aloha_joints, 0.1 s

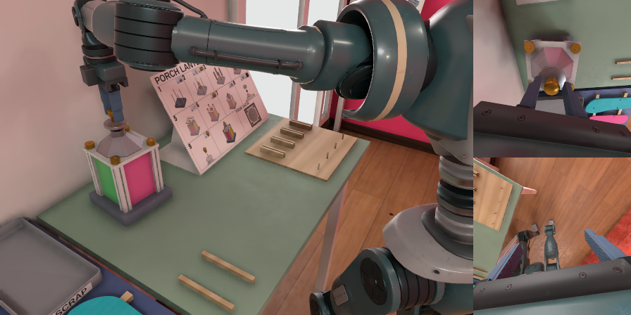R joints 93 52 -62 119 -73 115 -109, 357 -215 371, 0 0 -100, 0 -100 0, 110. L joints 28 103 -39 77 -77 83 -80, 308 657 247, 0 0 -100, -86 -52 0, 38. Torso joints 441. Base. Camera -458 493 614, 82 -12 -55, -15 -99 0
[0.497, 1.798, -0.677, 1.352, -1.340, 1.454, -1.388, 0.34, 1.620, 0.914, -1.084, 2.082, -1.266, 2.008, -1.898, 1.00, 0.441, 0.000, 0.000, 0.000]

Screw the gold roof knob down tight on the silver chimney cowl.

[0.465, 1.807, -0.659, 1.351, -1.324, 1.445, -0.941, 0.34, 1.620, 0.914, -1.084, 2.082, -1.266, 2.008, -1.898, 1.00, 0.441, 0.000, 0.000, 0.000]
